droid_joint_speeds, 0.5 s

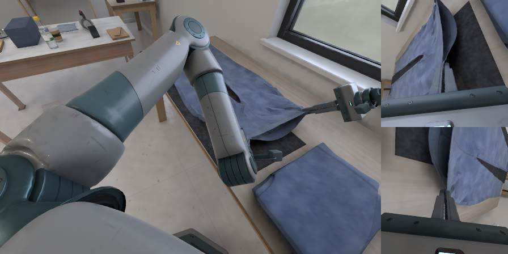R joints 82 34 -86 63 -66 57 -130, 817 -167 73, 24 60 -76, 43 63 64, 4. L joints 98 6 -123 138 32 -105 -92, 534 27 75, 83 1 -56, -43 -63 -65, 4. Torso joints 629. Base. Head 29 49. Camera 125 37 551, 58 32 -75, 48 -88 0

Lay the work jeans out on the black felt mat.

[-0.05, -0.06, -0.03, -0.10, -0.04, 0.02, -0.03, 1.00, -0.12, 0.03, -0.09, -0.07, -0.15, 0.08, 0.05, 1.00, 0.000, 0.000, 0.000, 0.000, 0.00, 0.00]
